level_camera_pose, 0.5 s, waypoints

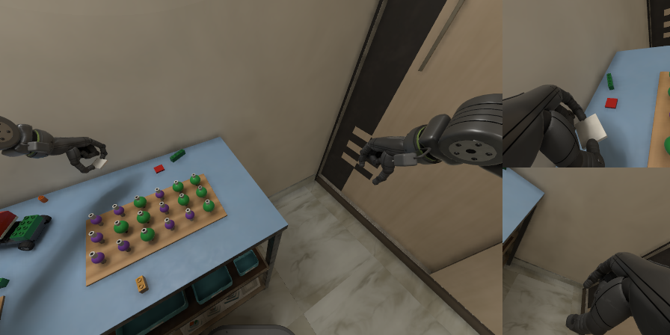R 270 321 299, 1 100 0, -17 1 98, 26, tips 13 13 105, 13 66 105, 5 37 62, -8 33 56, -18 33 50. L -431 385 386, 25 97 -4, -17 1 -98, 17, tips 14 -18 91, 14 -58 92, 5 -37 53, -8 -36 47, -19 -35 43. Base. Head 0 46. Camera 526, 0 72 70, 100 0 0
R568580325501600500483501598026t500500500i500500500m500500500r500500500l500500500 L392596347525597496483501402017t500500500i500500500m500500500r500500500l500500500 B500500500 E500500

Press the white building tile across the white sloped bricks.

Ri500499500m499500500r500500499l500500499 L361596328525597500498500400013t500499499i500504499m500500501r500501501l501501501
